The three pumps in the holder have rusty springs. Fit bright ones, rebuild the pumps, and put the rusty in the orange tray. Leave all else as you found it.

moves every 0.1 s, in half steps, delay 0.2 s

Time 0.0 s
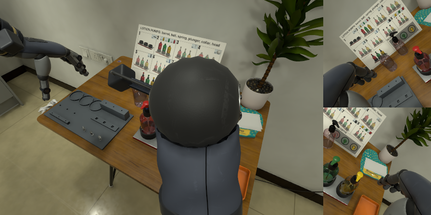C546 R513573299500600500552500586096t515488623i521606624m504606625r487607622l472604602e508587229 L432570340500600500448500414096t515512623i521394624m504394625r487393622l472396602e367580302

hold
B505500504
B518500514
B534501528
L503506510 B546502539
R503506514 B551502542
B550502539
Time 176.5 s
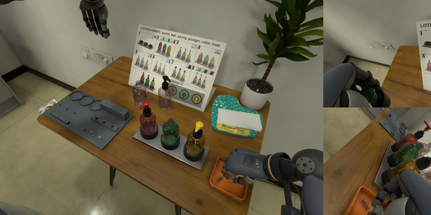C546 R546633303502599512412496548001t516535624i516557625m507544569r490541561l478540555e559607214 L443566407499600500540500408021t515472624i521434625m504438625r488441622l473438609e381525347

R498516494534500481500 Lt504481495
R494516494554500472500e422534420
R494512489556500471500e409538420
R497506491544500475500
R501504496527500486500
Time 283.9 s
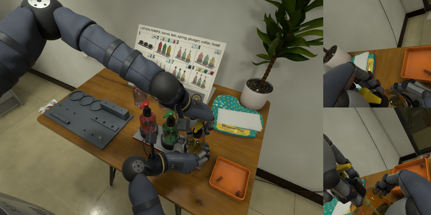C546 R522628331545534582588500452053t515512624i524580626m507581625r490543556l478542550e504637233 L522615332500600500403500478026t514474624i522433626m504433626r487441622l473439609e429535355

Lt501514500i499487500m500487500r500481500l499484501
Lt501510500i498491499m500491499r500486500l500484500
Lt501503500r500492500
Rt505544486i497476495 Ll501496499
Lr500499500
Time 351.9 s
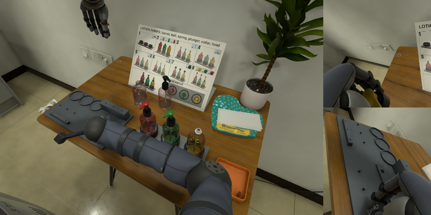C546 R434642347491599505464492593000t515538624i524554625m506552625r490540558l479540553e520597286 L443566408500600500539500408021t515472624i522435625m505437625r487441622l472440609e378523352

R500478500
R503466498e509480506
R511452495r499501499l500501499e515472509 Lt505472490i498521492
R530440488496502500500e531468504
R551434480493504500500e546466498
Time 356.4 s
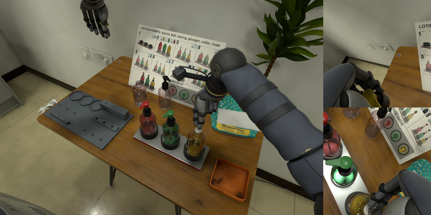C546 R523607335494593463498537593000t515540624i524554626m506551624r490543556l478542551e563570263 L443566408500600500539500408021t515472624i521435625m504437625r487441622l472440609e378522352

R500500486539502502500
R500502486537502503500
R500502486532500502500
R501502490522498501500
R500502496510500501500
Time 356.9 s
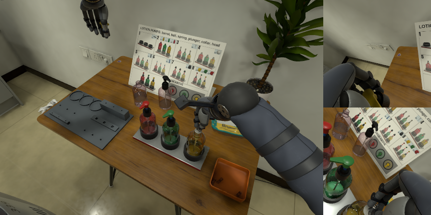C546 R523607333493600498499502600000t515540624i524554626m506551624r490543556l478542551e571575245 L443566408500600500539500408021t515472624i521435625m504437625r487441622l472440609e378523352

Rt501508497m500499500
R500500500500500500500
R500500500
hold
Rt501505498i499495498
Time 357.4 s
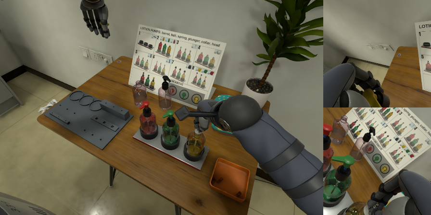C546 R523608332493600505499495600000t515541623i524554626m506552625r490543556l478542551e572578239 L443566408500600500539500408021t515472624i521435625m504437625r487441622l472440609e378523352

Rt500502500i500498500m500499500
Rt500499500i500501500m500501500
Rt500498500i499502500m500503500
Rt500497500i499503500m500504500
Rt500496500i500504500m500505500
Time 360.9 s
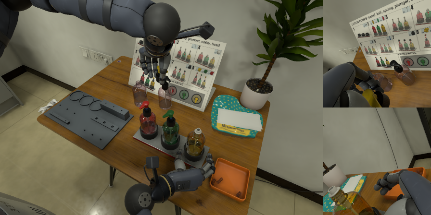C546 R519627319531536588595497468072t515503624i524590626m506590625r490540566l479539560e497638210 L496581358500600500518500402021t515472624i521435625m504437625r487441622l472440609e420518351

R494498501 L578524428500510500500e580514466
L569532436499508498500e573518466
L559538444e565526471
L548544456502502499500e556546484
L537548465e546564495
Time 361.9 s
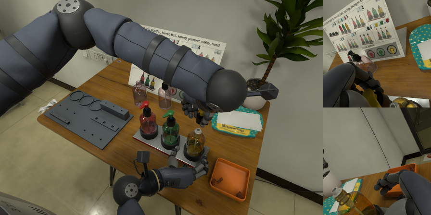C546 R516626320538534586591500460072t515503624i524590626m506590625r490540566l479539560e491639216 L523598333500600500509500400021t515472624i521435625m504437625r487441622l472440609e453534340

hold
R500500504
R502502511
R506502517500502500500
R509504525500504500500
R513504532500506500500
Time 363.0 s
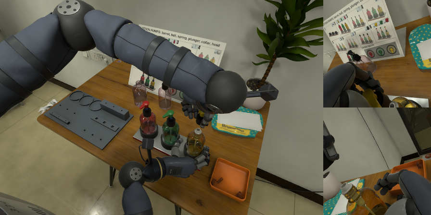C546 R520628328543534584589500454072t515503624i524590626m506590625r490540566l479539560e494638227 L523598332500600500509500400021t515472624i521435625m504437625r487441622l472440609e453534340

Re511498510
hold
hold
Rt500504500i500497500m500496500
Rt500512500i500489500m500488500
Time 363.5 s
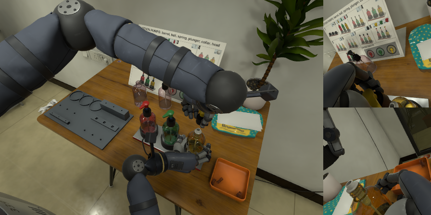C546 R522628331546534582588500452072t515503624i524590626m506590625r490540566l479539560e498637232 L523598332500600500509500400021t515472624i521435625m504437625r487441622l472440609e453534340

Rt500512500i500489500m500488500
Rt500511500i500489500m500488500
Rt501500500i500501500m500499500
Rt501513499i499496499m500494498r500500498l500500499
R498500501t502527495i499489498m499488496r500500497l500500497
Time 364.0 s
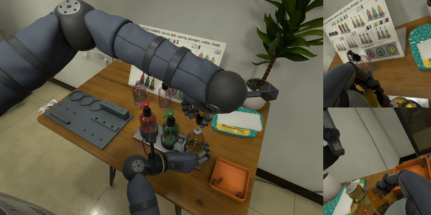C546 R522628331545534582588500452056t514510625i524581626m507581626r490540566l479539560e498637232 L523598332500600500509500400021t515472624i521435625m504437625r487441622l472440609e453534340

Rt503536492i499484497m499483495l501500497
Ri499484498r500500497
Rt503535491i498481497m500480495r500500497l501501497
hold
Rr500500497l500500498
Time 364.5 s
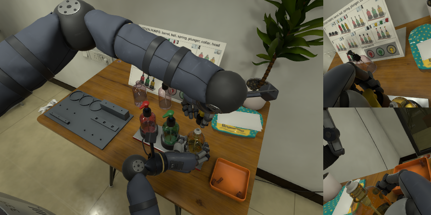C546 R522628331545534582588500452054t515512624i524581625m506581625r490540563l479539557e498637232 L523598332500600500509500400021t515472624i521435625m504437625r487441622l472440609e453534340

Ri499482497r500500497l500500498
hold
L498504501501500497500
Rr500501498l500501498 L497510502500500493500e491516512
L494518501502500487500e484536524
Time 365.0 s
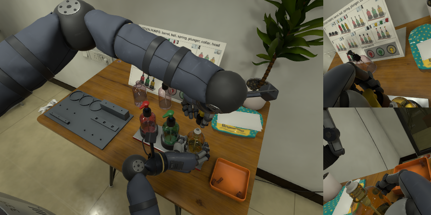C546 R522628331545534582588500452054t515512624i524580625m507581625r490540559l479540553e498637232 L523598332500600500509500400021t515472624i521435625m504437625r487441622l472440609e453534340

L493526500501500483500e481536526
Rr499501499l500501499 L493530500502500480500m501509496e479524523
L493528500502500480500e479518520
L493522500502500485500e482514516
Rr500502499 L496514500501500490500e487508510
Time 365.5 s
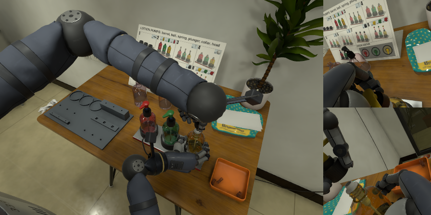C546 R522628331545534582588500452054t515512624i524580625m507581625r490541556l478541551e498637232 L522604333514599501509500400021t515472624i521436625m505437625r487441622l472440609e449541345

L497510499e497502502
L499508498
L501506497
L500504500
L497502499
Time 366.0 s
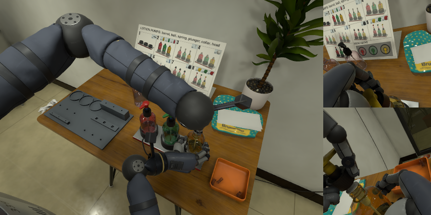C546 R522628331545534582588500452054t515512624i524580625m507581625r490543556l478542550e498637232 L522607333520598502509500400021t515472624i522436625m505437625r487441622l472440609e447543347

L496502500
L494502499499500506500
L497500499498500513500
L504500500499500517500
L508502502498500520500
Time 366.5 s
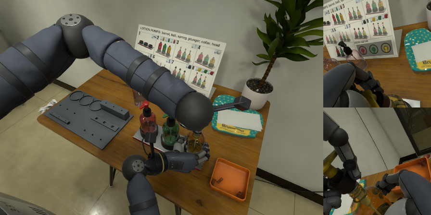C546 R522628331545534582588500452054t515512624i524580625m507581625r490543556l478542550e498637232 L521608333518598501509500400021t515472624i522436625m505437625r487441622l472440609e447543347

L510502501498500520500
L510504501498500520500e523512483
L506504501e514518492
L501506502e501520502
L498504501e499522506
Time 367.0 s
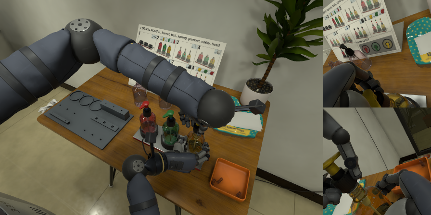C546 R522628331545534582588500452054t515512624i524580625m507581625r490543556l478542550e498637232 L522609333500600500509500400021t516472624i522436625m505437625r487441622l472440609e453544343

L497504499e499522506
L498504497e499518503
L500504496e500516500
Re501504502 L502502499e502512499
L503502501
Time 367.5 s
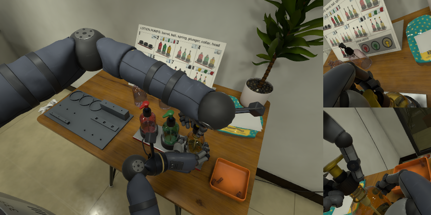C546 R522628331545534582588500452054t515512624i524580625m507581625r490543556l478542550e498637232 L522610333500600500509500400021t516472624i522436625m505437625r487441622l472440609e453549343

L501502502
L498506501
L497506499
L496508498
L499510498500490500500
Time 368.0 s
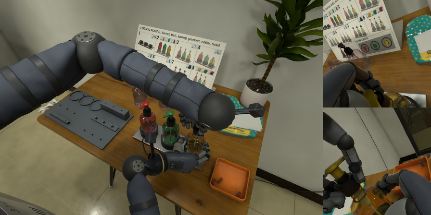C546 R522628331545534582588500452054t515512624i524580625m507581625r490543556l478542550e498637232 L522611333500600500509500400021t516472624i522436625m505437625r487441622l472440609e453551343

L500510500500480500500
L502508499500474500500
L500506500500472500500t502472490m500508497
L500504500500470500500
L500504500500472500500
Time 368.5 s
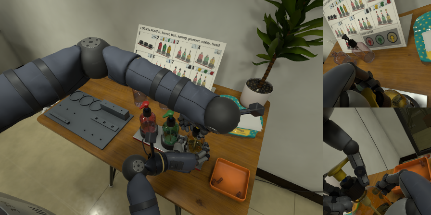C546 R522628331545534582588500452054t515512624i524580625m507581625r490543556l478542550e498637232 L522613333500600500524500403021t515472624i522436625m505437625r487441622l472440609e455554342

L500504500501482502500
Lt507472490
hold
hold
hold
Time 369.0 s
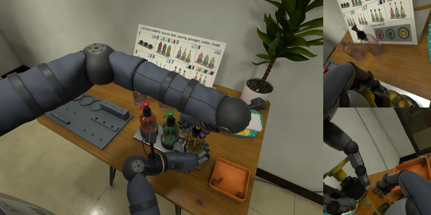C546 R522628331545534583588500452054t515512624i524580625m507581625r490543556l478542550e498637232 L522613333500600500539500408021t512472624i522436625m505436625r487441622l472440609e459556339

L500504500500506500500
L500504500499544498500t509472490
L500504500497588499500
L498504501498608501500
L498504501500612500500t503471489
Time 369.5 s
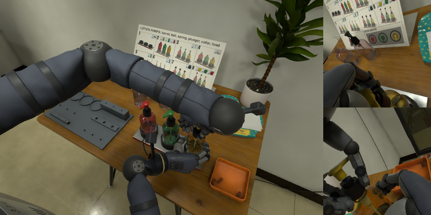C546 R522628331545534583588500452054t515512624i524580625m507581625r490543556l478542550e499637232 L522614332500600500519500402021t516473624i522436625m505438625r487441622l472440609e457555341

L500504500500614500500
L499504498500616500500
L499504498499614498500
L499504498499612498500t501471489m500506497
L499504498499600498500e440500521
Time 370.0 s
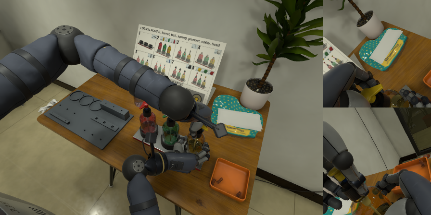C546 R522628331545534582588500452053t515512624i524580625m507581625r490543556l478542550e498637232 L522614333499600500426499433021t518473624i521436625m505438625r487441622l472440609e436552354

L499504498499588498500
L499504498499580498500
L497504499499576498500
L498504501499574498500t501472490
L500504500500574500500e511556495
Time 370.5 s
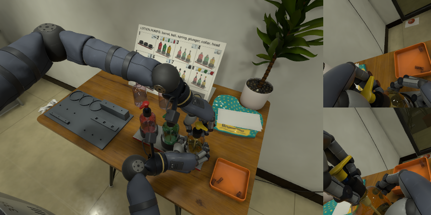C546 R522628331545534582588500452053t515512624i524580625m507581625r490543556l478542550e498637232 L522614332500600500400499510021t517472624i521436625m504438625r487441622l472440609e423553359

L500504500500582500500e528574488
L498504501500590500500
L498504501500600500500
L498506501500608500500
L500506500500612500500
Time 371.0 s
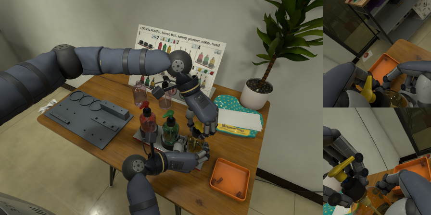C546 R522628332545534582588500452053t515512624i524580625m507581625r490543556l478542550e498637232 L522614333500600500433500575021t516472624i521436625m504438625r487441622l472440609e428566357

L500506500500612500500t500473491i499520493m501507498e612478435
L500504500500586500500t500487496i499510497m500503499e586466444
L498504501500544500500t501500500i500499500m499500500
L497504502501512502500t501502500i500498500m500499500r500498500l500498500
L498504504501494502500t500502500i500497500m500497500r500496500l500496500
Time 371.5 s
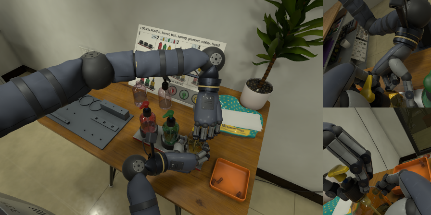C546 R522628331545534582588500452053t515512624i524580625m507581625r490543556l478542550e498637232 L522614332500600499514500599022t516473624i521435625m504437625r487441622l472440609e452564344

L501504502501464502500t500503500i500497500m501496500r500495500l500495500
L500502500502424499500t500508500i500492500m500491500r500488500l499487500
L497498502502398499500t499512500i500487500m500485500r500481500l500483500e393500567
L497496502499388498500i500490500m500488500r500486500
L499496498499394498500t499505500r500491500l501492500
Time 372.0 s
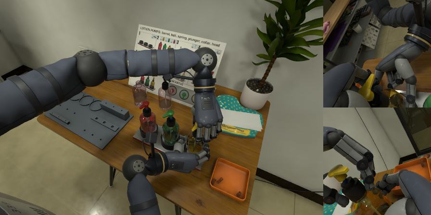C546 R522628331545534582588500452053t515512624i524580625m507581625r490543556l478542550e498638232 L522615333499600501479499598036t516480624i521428625m504430625r487431622l472430609e446565348

L501496497499406498500l500496500e427458531
L502498499499414498500
L500498500499422498500l500499500
L499498498499428498500
L499498498500432500500
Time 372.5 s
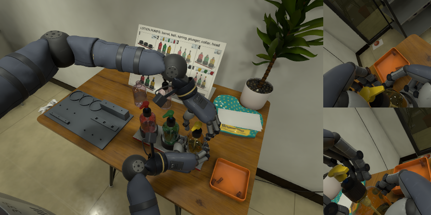C546 R522628331545534582588500452053t515512624i524580625m507581625r490543556l478542550e498638232 L522615333499600500411499545052t515487624i521420625m504420625r487419622l472417609e426557359

L498500497500430500500e502488499
Rt504536491m498481495 L501500497500426500500e504538502
L501500502500420500500e516562499
L501500502500408500500
L502500499500394500500
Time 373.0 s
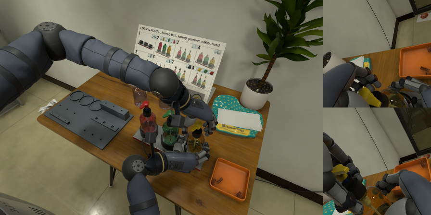C546 R522628331546534582588500452053t515512624i524580625m506581625r490543556l478542550e498637232 L522614332500600500402499481052t515487624i521420625m504420625r487419622l472417609e424552359

L502498499503388501500
L500500500501388502500e591502457
Re499494498 L500500500501388502500
L500500500502388503500e586504444
L499500498500388504500e581502440
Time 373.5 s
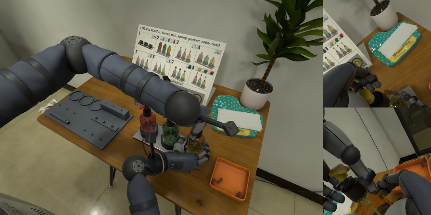C546 R522628331546534582588500452053t515512624i524580625m506581625r490543556l478542550e498638232 L522614333501600499460500408052t515487624i521420625m504420625r487419622l472417609e440558353

L499502498499392503500t500496500i500503500m500503500r500503500l500503500e572504441
L499498498501422502500t500488500i500512500m500511500r500512500l500512500
L497498499499460503500t500488500i500512500m500512500r500512500
Lt500489500i500513500m500512500r501513500l500511500
Lt500490500i500506500m500511500l500510500
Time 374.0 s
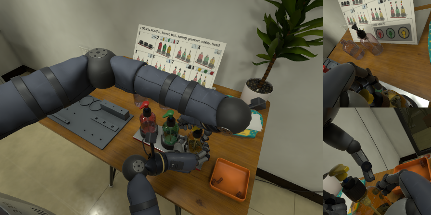C546 R522628331545534582588500452053t515512624i524580625m506581625r490543556l478542550e498638232 L522614332500600500543500410038t515480625i521427626m504427625r487426622l472425609e458559339

L500500500500502500500t500502500i500506500m500505500r500506500l500505500
Lt500499499i499503499r500505500l500505500
L500502500t501487497i499508498m500501499r500505500l500504500
Lt502474492i499512496m500504498
Lt503473492i499513496m500505498
